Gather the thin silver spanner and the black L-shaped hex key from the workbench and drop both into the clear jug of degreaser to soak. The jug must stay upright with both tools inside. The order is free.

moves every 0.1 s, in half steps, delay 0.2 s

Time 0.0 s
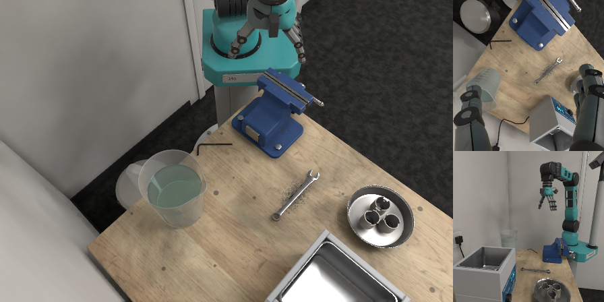C561 R512624374500600500600500501106t500436622i519562623m500562623r481562623

hold
Ri500502499r500502499
Ri500509496r500509496
Ri500512494r500512494
Ri500519488r500519488
Ri500515490r500515490
Ri500511492r500511492
Ri500506495r500506495
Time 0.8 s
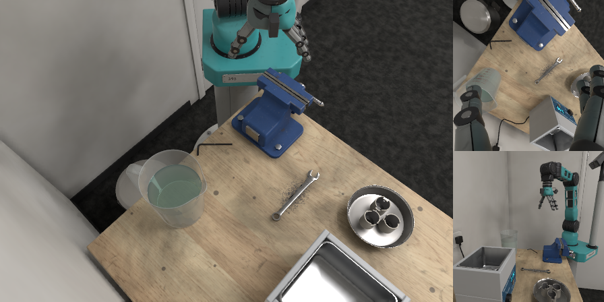C561 R512624374500600500600500501106t500436622i519574617m500562623r481574617

hold
hold
R493510500500502500500t500504500m500496500
R483524500500504500500t500507500m500493500
R468544501500514500500t500510500m500490500
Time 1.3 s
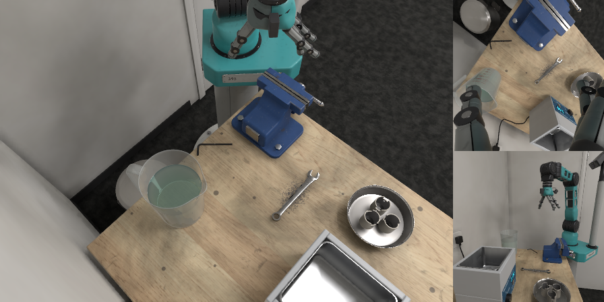C561 R512624374500600500600500501106t500436622i519585610m500562623r481585610

R458564501500530500500t500511499m500490499
R456576500500548500500t500509499m500490499
R458578501500560500500t500508499m500490498
R461578501500566500500t500506500m500489495
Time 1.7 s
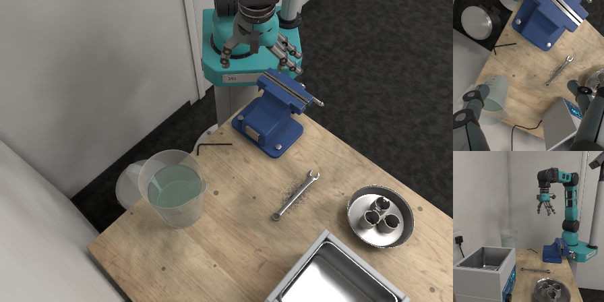C561 R505634374500600500599500486088t500447622i519585610m500550623r481585610

R462578503500568503500t500506500m500489491
R464578502500568503500t500506497m500489488
R466578500498568501500t500508494m500490491
R468580501500568500500t500509491m500490495
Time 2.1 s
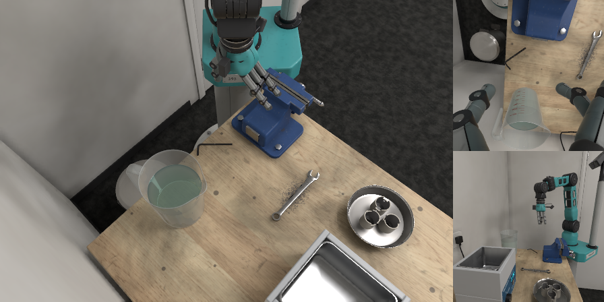C561 R497651374500600500581500442066t500454622i519585610m500535617r481585610

R470580502500568500500t500509489m500490498
R471580501498568501500t500510490m500493499
R471580501498566501500t500508494m500494500
R473582500498566501500t500507497m500495500
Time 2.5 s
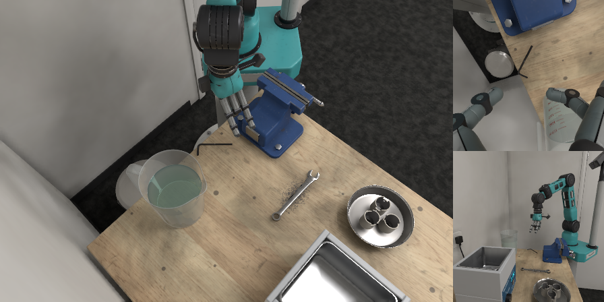C561 R490668374500600500543500410043t500466612i519585610m500524610r481585610

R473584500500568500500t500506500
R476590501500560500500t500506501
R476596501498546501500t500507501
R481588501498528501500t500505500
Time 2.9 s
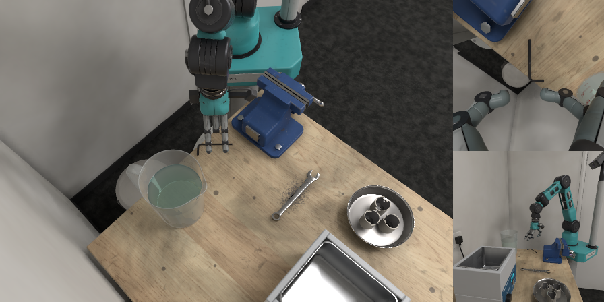C561 R485685374500600500497500400030t500474607i519585610m500518609r481585610

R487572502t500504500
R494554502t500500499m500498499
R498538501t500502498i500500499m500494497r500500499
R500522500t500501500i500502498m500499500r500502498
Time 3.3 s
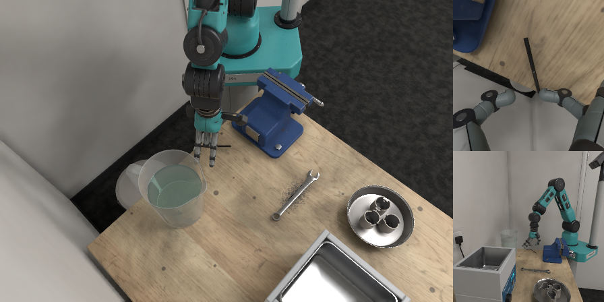C561 R481702374500600500479500402024t500479608i519585610m500518609r481585610

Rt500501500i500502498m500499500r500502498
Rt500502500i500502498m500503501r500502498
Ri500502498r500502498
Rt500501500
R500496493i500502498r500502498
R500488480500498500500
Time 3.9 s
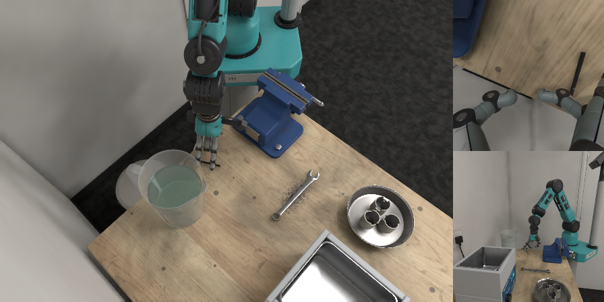C561 R481706374500600500479500402021t500481608i519583611m500516609r481583611

R503486463500482500500
R505490452500462500500i500502498r500502498
R504498448500452500500
R502504452500454500500i500502498r500502498
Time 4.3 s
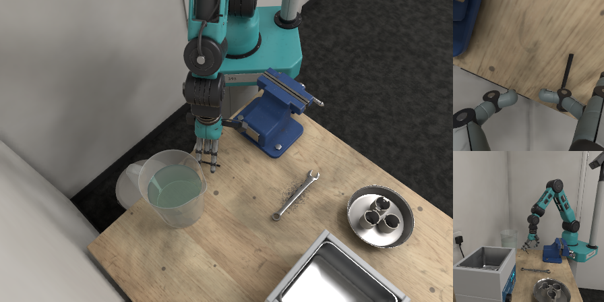C561 R481704370500600500484500401021t500481608i519582612m500517609r481582612

R500510463500468500500i500502498r500502498
R498514474500484500500
R499512486i500503497r500503497
hold
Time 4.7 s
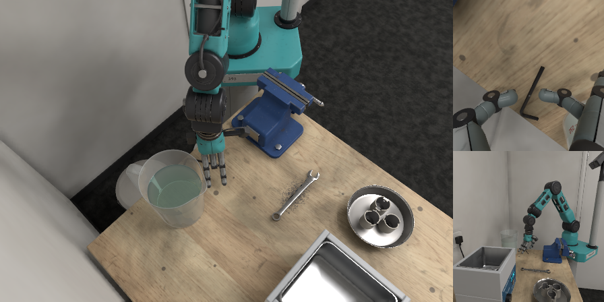C561 R482705361500600500515500401021t500481608i519580613m500517609r481580613

hold
hold
R500502500
R500506500494500499500
R500510500492500499500
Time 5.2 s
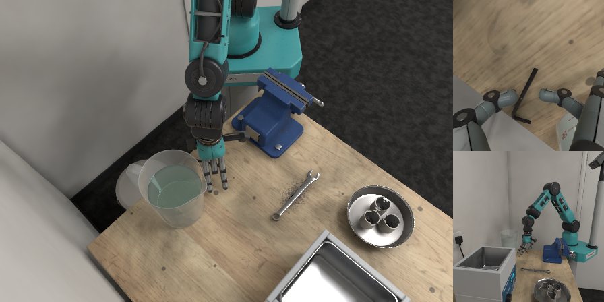C561 R481706359500600500517500401021t500481608i519580614m500517609r481580614

R498510501492500499500
R498512501
R500512500
R500512500
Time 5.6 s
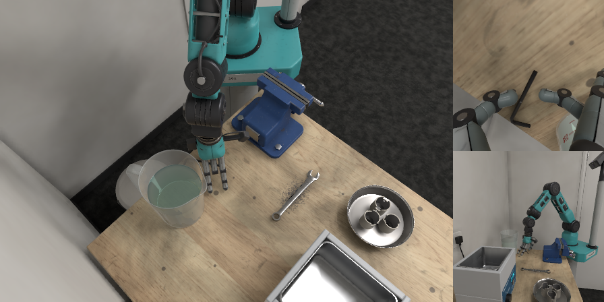C561 R481708359501600495517495402021t500481608i519580614m500517609r481580614

R500512500
R500512500
R500512500
R500512500
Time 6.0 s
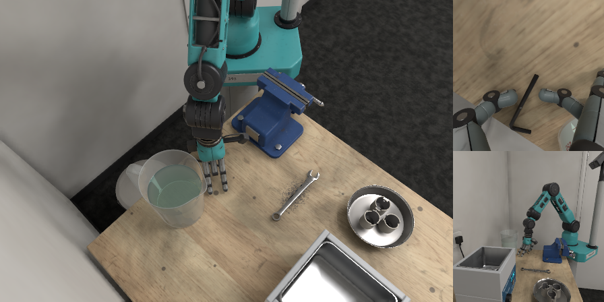C561 R481711359501600495517495402021t500481608i519580614m500517609r481580614

R500512500
R500500500i500505496r500505496
Ri500505496r500505496
Rt500500501
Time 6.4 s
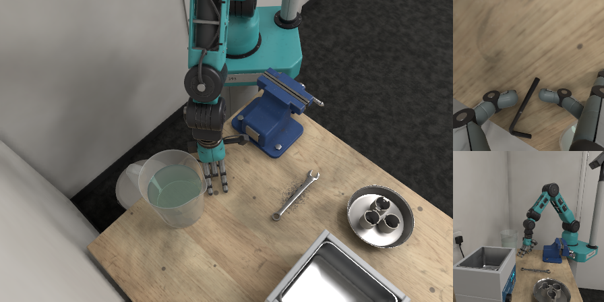C561 R481712359501600495517495402021t500481606i519581613m500517609r481580613

Ri500504497r500504497
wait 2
R499500498t500502500m500498500
R500500497t500505500m500496500
Rm500496500
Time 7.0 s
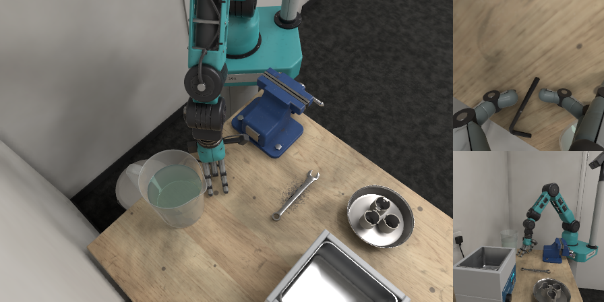C561 R481712359501600495517495402021t500481607i519585610m500517609r481585610

Rm500496500
Rt500503500m500495500
Rt500503500
Rt500503500m500495500
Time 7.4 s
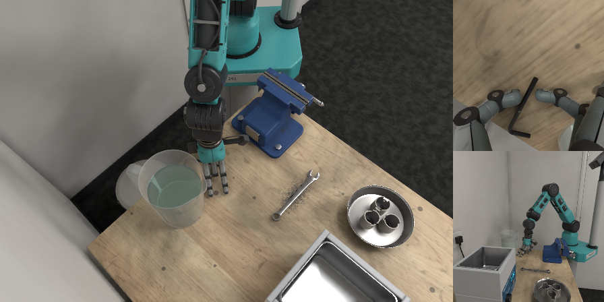C561 R481712358501600495517495402013t500485607i519585610m500513609r481585610

Rt500504500m500495500
Rt500504500m500495500
Rt500504500m500495500
Rt500500499m500499499
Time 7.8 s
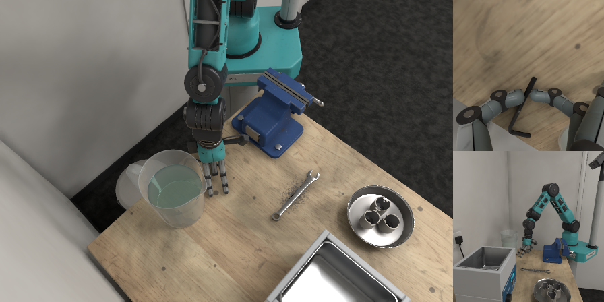C561 R481712358501600495517495402004t500489608i519585610m500507609r481585610

Rt500502498i500499500m500496497r500499500
R500500500t500504496i500497503m500492494r500497503
R501492502506502501500i500495504r500495504
R505480506511502502500t500505497i500495504m500492495r500495504
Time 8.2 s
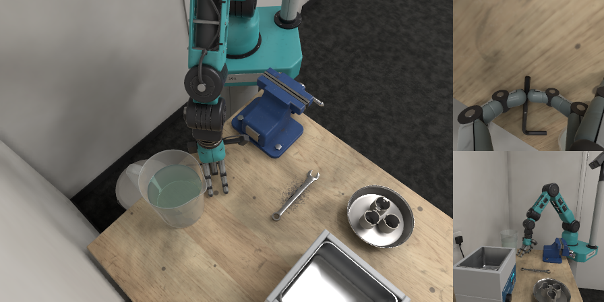C561 R481712358501600495517495402001t500490607i519583611m500505608r481583611

R510460510t500505498i500495504r500495504
R515442517i500495504m500492496r500495503
R519416526496494501500
R521394529487488502500t500504498r500498501
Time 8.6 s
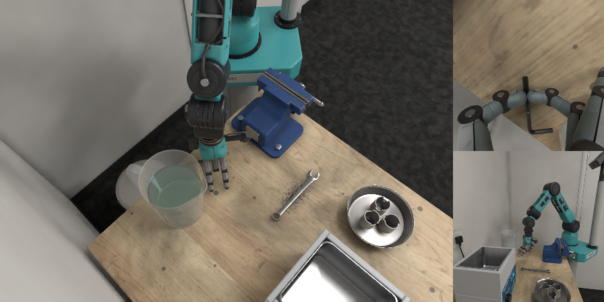C561 R483706360500600500516500401000t500490607i519578616m500505608r481578616

R521378532476478505500m500492495r500495503
R518372529468468511500
R513368521462464516500
R503368508460464520500
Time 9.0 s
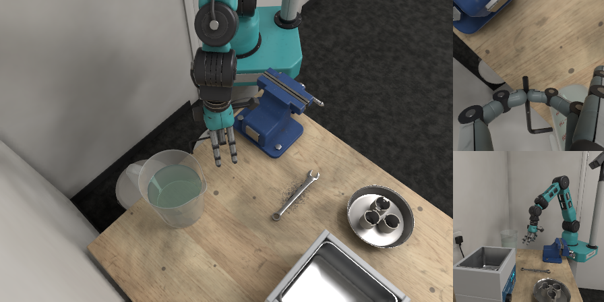C561 R487684366498599487527488405000t500490607i519575617m500505609r481573619

R487378485462464523500
R468394459463464527500
R446432430462466530500
R432470411465468533500
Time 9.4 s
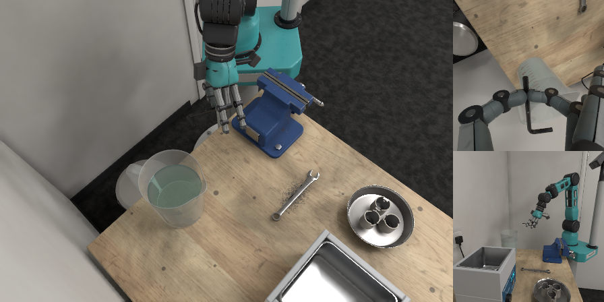C561 R486657365490591459554470421000t500490607i519575617m500505609r481570620

R428510404471474531500
R432530411476480525500
R445540429485488516500
R461536447491496509500
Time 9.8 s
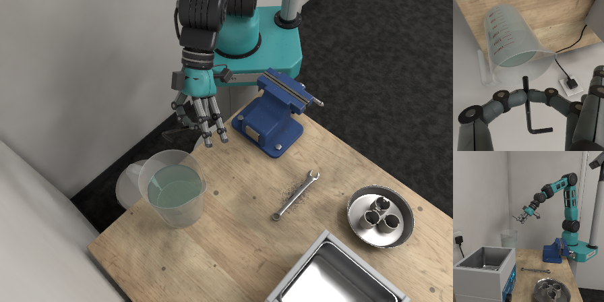C561 R472652347483575437576469443000t500490607i519575617m500505609r481570620

R474530464
R482524476
R492514489
hold
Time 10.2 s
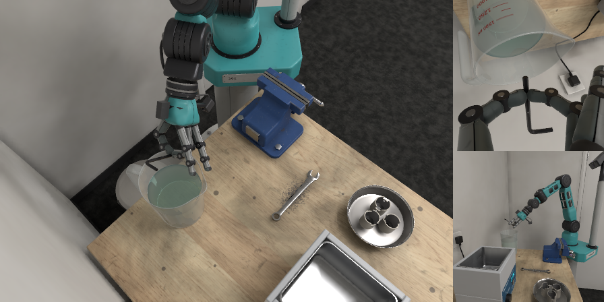C561 R464659337481571432579470447000t500490607i519575617m500505609r481570620

hold
R500508500
R500516500t500503499m500494496r500499500
R500520500t500501500m500498499
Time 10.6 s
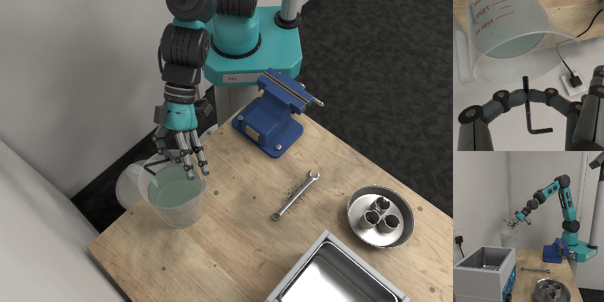C561 R464660336481571432579470447000t500490607i519575617m500505609r481570620

R501516502t500499500m500501500r500501500
Rr500501500
Rt500499500m500501500
Rt500498500i500501499m500502500r500501499
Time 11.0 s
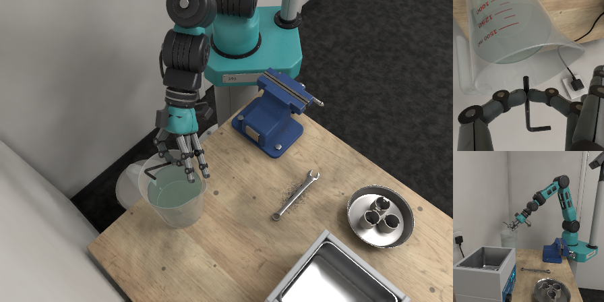C561 R464664336481571432579470447001t500490608i519575617m500505609r481571620

Rt500495500i500506495m500507500r500507495
Rt500491500i500509493m500510500r500509494
Rt500489501i500509493m500512500r500510493
Rt500492500i500506495m500509500r500510492
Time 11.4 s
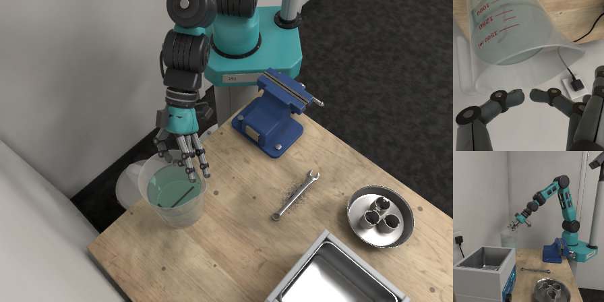C561 R464664336481571432579470447007t500487608i519577616m500509609r481573618

Ri500504497r500508494
Rt500498500
hold
R501500502
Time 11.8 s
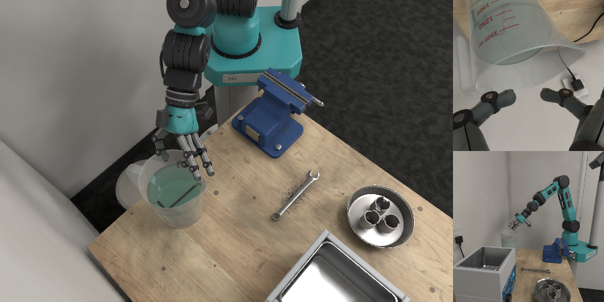C561 R464664336481571432579470447026t500479607i519585609m500519609r481585610

R511494515
R526490528
R554490540503498498500
R581498543508498494500
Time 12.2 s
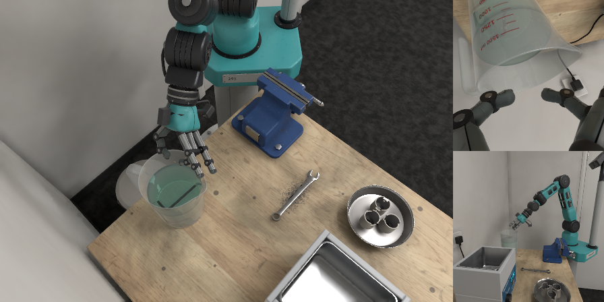C561 R465663338481571432579470447027t500478608i519586609m500520609r481586609

R605512532519498486500
R616530517532498476500
R620544499541500475500
R619552490545500477500
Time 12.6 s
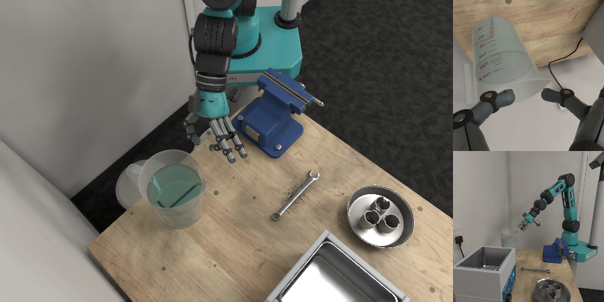C561 R483664345487578439578469445027t500478608i519586609m500520609r481586609

R616562482547502483500
R609568477548502487500
R606576472548504492500
R599582472546504496500
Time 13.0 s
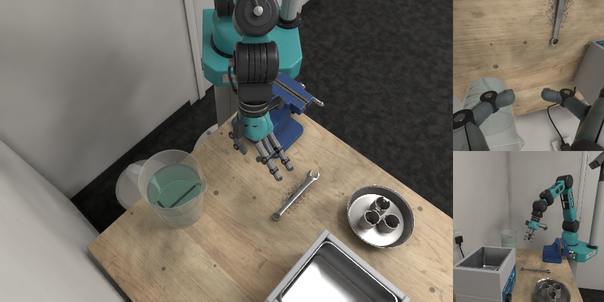C561 R508676343500594467573478435027t500478608i519586609m500520609r481586609

R586590475536504501500
R571590478525502504500
R548580485514500502500
R529564492
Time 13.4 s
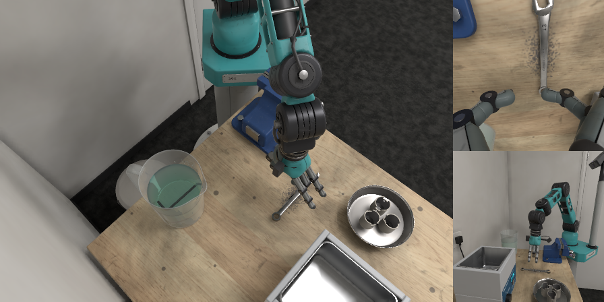C561 R527693338500600496571497430027t500478608i519586609m500520609r481586609

R512546496
R506534498
R502518499
hold
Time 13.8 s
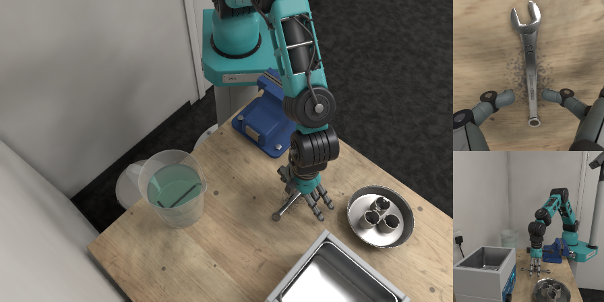C561 R533706336500600500571500430027t500478608i519586609m500520609r481586609

hold
R500500500
R500504500
R500508497499502498500
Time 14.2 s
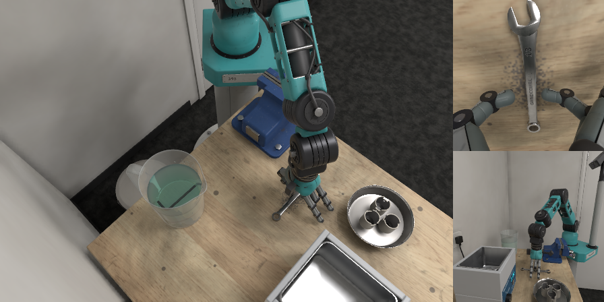C561 R533707336500600500571500430027t500478608i519586609m500520609r481586609

R502510496
R500512497
R500512500
R500512500
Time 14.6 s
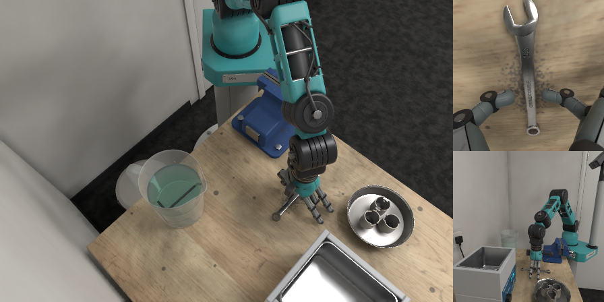C561 R533709336501600500570499429027t500478608i519586609m500520609r481586609

R500512500
R500512500
R500512500
R500512500
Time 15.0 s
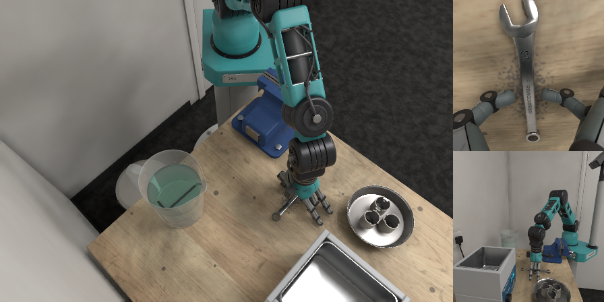C561 R533711336501600500570499429027t500478608i519586609m500520609r481586609

R500500500
Rm500501501
hold
R500500500
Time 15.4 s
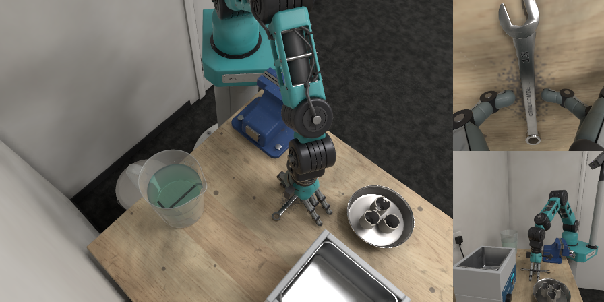C561 R533712336501600500570499429027t500478607i519586609m500520609r481586609

hold
hold
Rt500503500m500497500
R502500499t500505500m500495500
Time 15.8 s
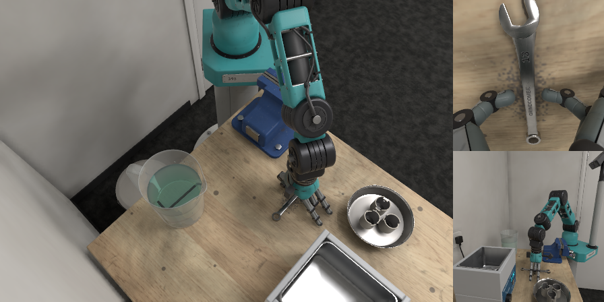C561 R533712336501600500570499429027t500478608i519586609m500520609r481586609

hold
Rt500504500m500495500
Rm500495500
Rt500503500m500495500
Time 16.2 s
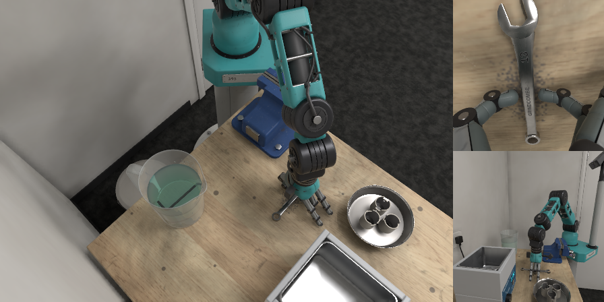C561 R533712336501600500570499429019t500482608i519586609m500516609r481586609

Rt500503500m500495500
Rt500504500m500495500
Rt500504500m500495500
Rt500500499m500498499
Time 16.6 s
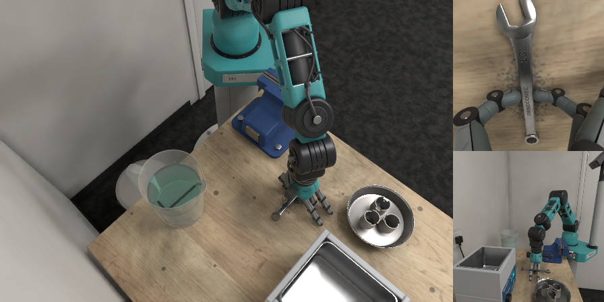C561 R533712336501600500570499429011t500485608i519586609m500511609r481586609

Rt500502497i500499501m500495496r500499501
Ri500497503r500497502
R500500500t500504498i500496503m500494497r500496503
R500492500i500496503r500497503
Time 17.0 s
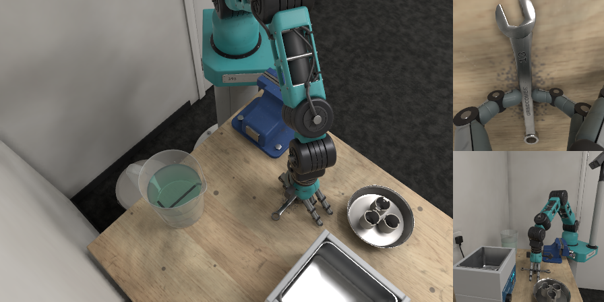C561 R533712335501600500570499429009t500485607i519586609m500509609r481585609

R497480500500498503500i500497503r500495504
R494460499i500495504r500495504
R489444498i500495504
R473418497493498498500i500497502r500497502
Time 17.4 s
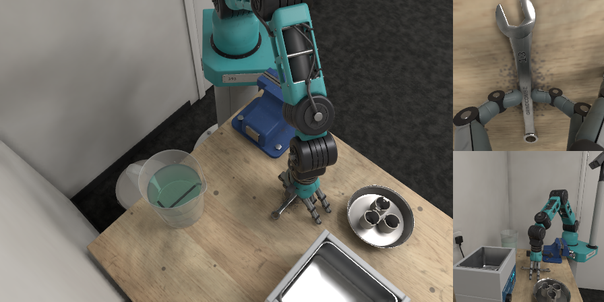C561 R533709335500600500571500430008t500486607i519581612m500509609r481581613

R459400495485494496500
R444390499470488497500
R436390497456480497500i500498501r500498501
R427390499445478503500
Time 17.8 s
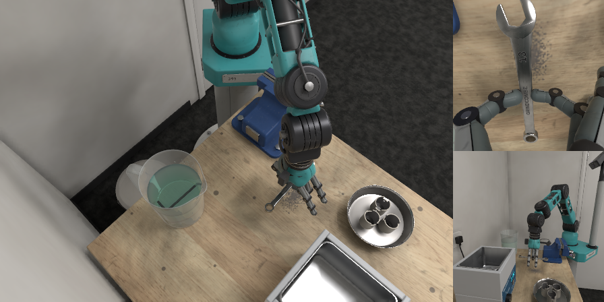C561 R527691335501600492573493432008t500486607i519577615m500509609r481577616

R422396498440478509500
R417400499437478519500t500504498i500498501m500494497r500498501
R414406498437482526500t500505498i500497502m500493497r500497502
R412410498440486534500t500506497i500495503m500492496r500496503
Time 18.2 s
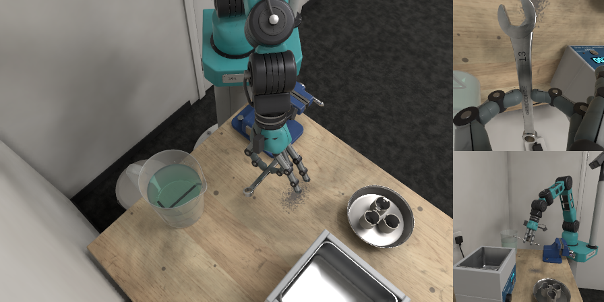C561 R511669334502589454583473452008t500486608i519575616m500508609r481575617

R408418496442488540500i500494503r500495503
R404426494446492545500
R401436493450496547500i500495502
R398450493459500542500r500497501
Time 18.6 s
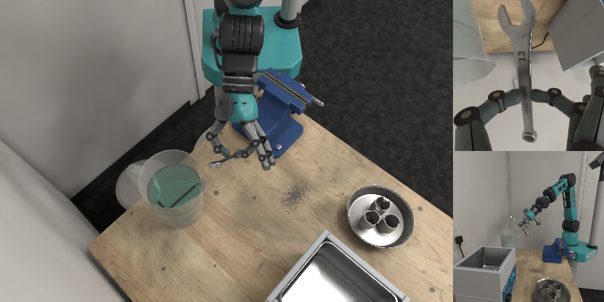C561 R492651333490560421594479472007t500486608i519570619m500508609r481571620

R398466493470504534500
R412486492483504520500i500498501r500497501
R432502495491502509500
R452510495
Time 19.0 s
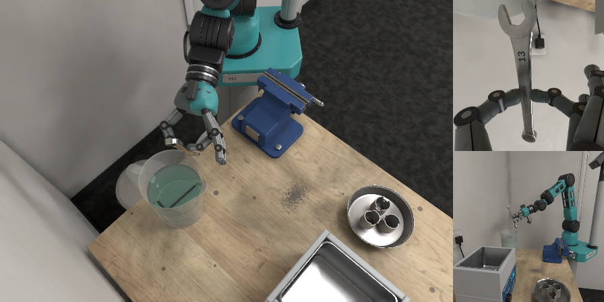C561 R471641331476533409597499474007t500486608i519567621m500508609r481567621

R469512498
R486508498
R496504501
hold
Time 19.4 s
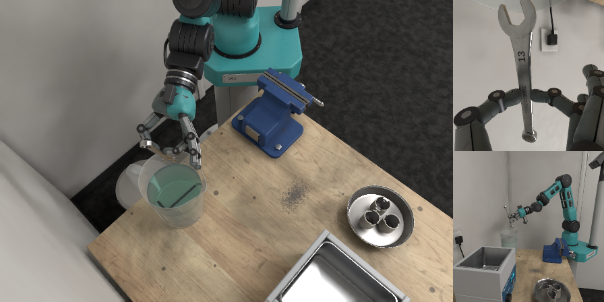C561 R462643331475531408596500474007t500486608i519565621m500508609r481566621

hold
R500520500
R500542500
R500558500
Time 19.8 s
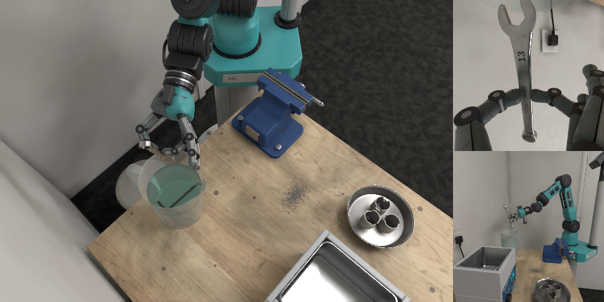C561 R462643331475531408596500474007t500486608i519565622m500508609r481566621

R500556500t500505497m500495498
R502548499t500502499m500498499
R500534500t500499500m500501500
R501518502
